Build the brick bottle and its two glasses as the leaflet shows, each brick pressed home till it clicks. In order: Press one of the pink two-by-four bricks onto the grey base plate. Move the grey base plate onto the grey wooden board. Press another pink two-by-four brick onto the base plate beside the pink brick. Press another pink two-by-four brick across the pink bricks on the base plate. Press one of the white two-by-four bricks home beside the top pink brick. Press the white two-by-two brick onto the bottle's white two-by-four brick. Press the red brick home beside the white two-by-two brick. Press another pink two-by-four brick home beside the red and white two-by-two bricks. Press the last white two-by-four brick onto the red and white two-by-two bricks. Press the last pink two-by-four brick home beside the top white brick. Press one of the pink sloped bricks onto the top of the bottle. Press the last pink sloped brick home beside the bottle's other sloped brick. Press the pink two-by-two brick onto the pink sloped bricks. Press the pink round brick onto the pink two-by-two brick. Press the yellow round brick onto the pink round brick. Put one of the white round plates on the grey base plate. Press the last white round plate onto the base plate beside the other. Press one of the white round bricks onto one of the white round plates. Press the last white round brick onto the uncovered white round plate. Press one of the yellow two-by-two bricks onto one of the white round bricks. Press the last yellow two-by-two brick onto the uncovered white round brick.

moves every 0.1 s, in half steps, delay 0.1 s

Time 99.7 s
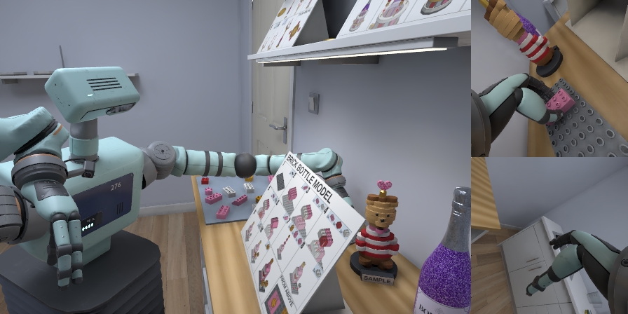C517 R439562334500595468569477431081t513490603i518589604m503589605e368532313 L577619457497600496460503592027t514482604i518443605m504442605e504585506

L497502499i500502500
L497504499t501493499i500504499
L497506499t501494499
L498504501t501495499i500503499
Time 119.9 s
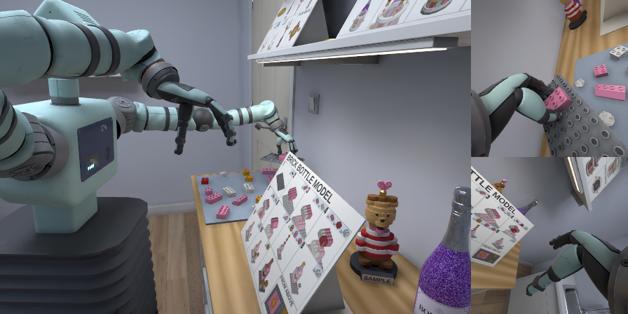C517 R486532378517595472594476475081t513490603i518589604m503589605e432499327 L543590555499600500417499555026t512480604i517441605m503441605e455549544

B500500553
B500500544
B500500533
B500500521
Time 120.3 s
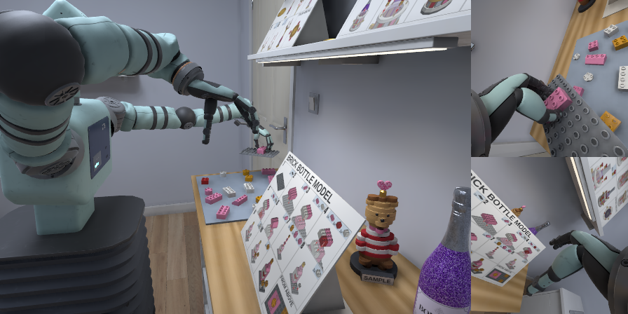C517 R495532395521595475597476490081t513490603i518589604m503589605e448499335 L524590578499600500409499542026t512480604i517441605m503441605e441549554

B500501510
B507505502
B519514499
B529522499
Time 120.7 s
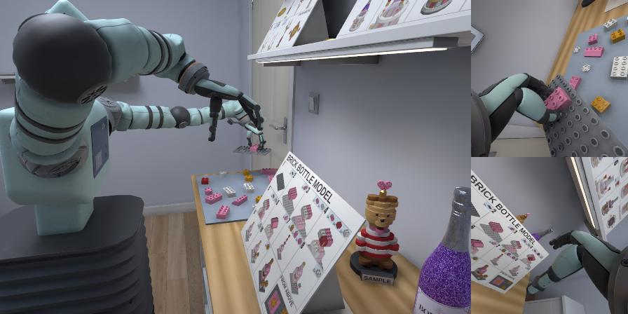C517 R497532399522595476597476493081t513490603i518589604m503589605e453499340 L521588583500600500408500539026t512480604i517441605m503441605e442549558

B534526499
B533525499
B524518500
B511508500
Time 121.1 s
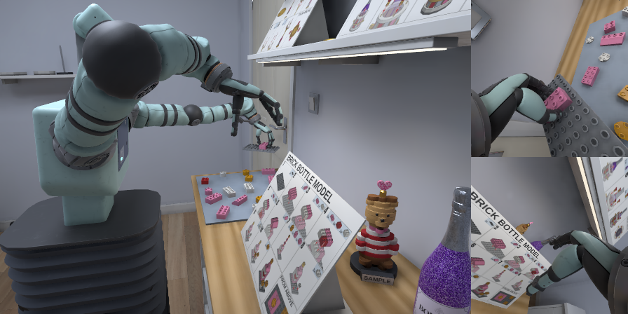C517 R511533415521595475597477493081t513490603i518589604m503589605e464499352 L535591598499600499408499540026t512480604i517441605m503441605e453549570

hold
hold
hold
hold
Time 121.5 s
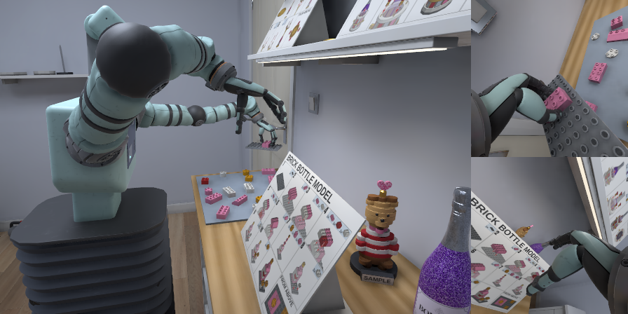C517 R509532413522595476597476492081t513490603i518589604m503589605e463499352 L534588597500600501408500540026t512480604i517441605m503441605e453549572

hold
hold
hold
hold
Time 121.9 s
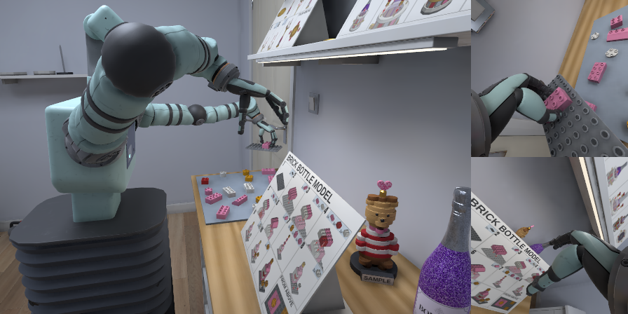C517 R512532415521595475597477493081t513490603i518589604m503589605e464499353 L535590598499600500408499540026t512480604i517441605m503441605e453549571

hold
hold
hold
hold
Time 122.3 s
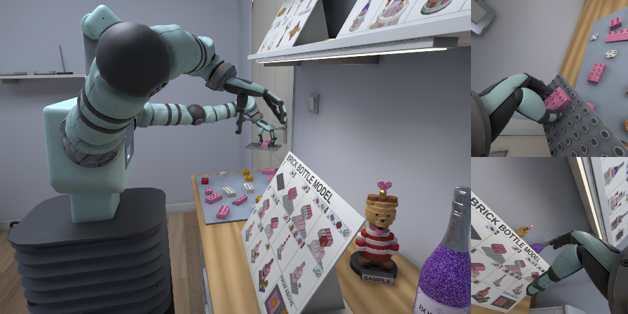C517 R510532414521595476597476492081t513490603i518589604m503589605e464499353 L534589598499600500408499540026t512480604i517441605m503441605e453549571

hold
hold
hold
hold
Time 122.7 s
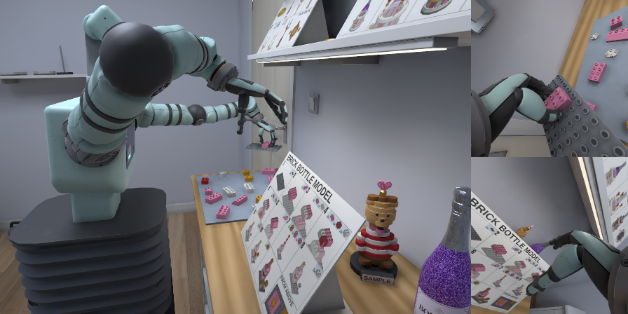C517 R511532414521595476597476493081t513490603i518589604m503589605e464499352 L535590598499600500408499540026t512480604i517441605m503441605e453549571

hold
L488498490500492500500
L478500480500484500500
L468504475500480500500
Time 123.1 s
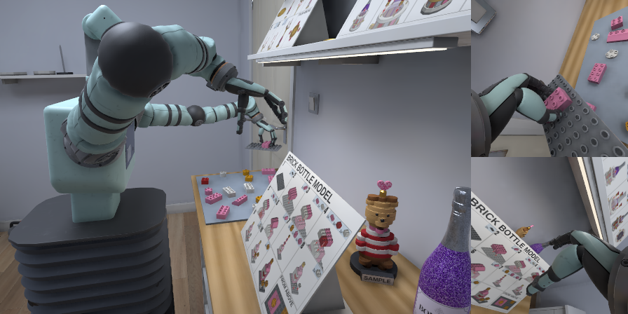C517 R511532414521595476597476493081t513490603i518589604m503589605e464499352 L533590596499600500407499536026t512480604i517441605m503441605e447556575

L464504470500478500500
L463504469500476500500
L463504469497476499500
L463504469497476499500
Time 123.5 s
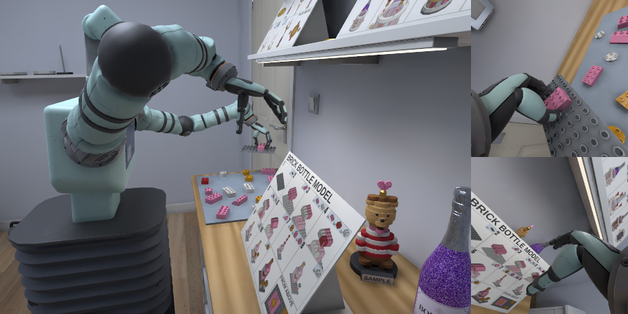C517 R510532414521595476597476492081t513490603i518589604m503589605e464499353 L526591591499600501402499519026t512480604i517441605m503441605e433565581

L464504470498476501500
L465504472498476501500
L464504470498476501500
L466504470498478501500
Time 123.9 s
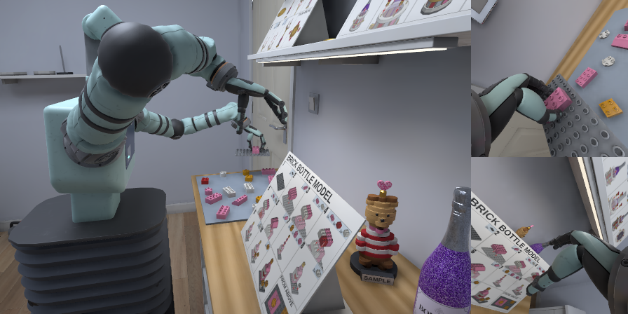C517 R511532414521595476597476492081t513490603i518589604m503589605e464499353 L519593584500600500400500500026t512480604i517441605m503441605e424567585

L466504472500478500500
L466504470500476500500
L466504470498476501500
L466506470499476503500
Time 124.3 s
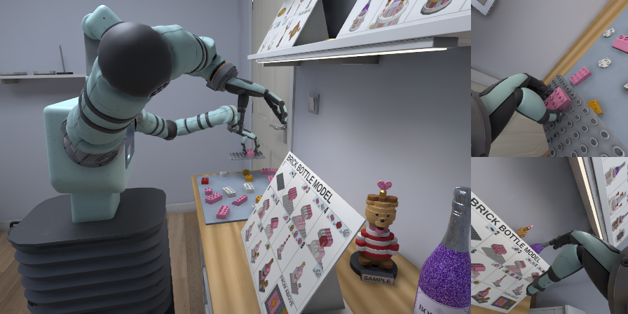C517 R510532414521595476597476492081t513490603i518589604m503589605e464499353 L512595578500600500402500482026t512480604i517441605m503441605e417568587

L466508472501476502500
L466506472500476500500
L465506472500476500500
L464508470500476500500
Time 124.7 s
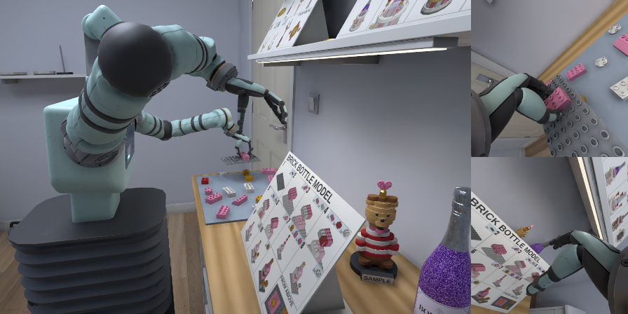C517 R511532414521595476597476492081t513490603i518589604m503589605e464499353 L504597572500600500407500464026t512480604i517441605m503441605e413569588

L463508469498476501500
L464508470498476501500
L466508472501476502500
L466512472501476502500
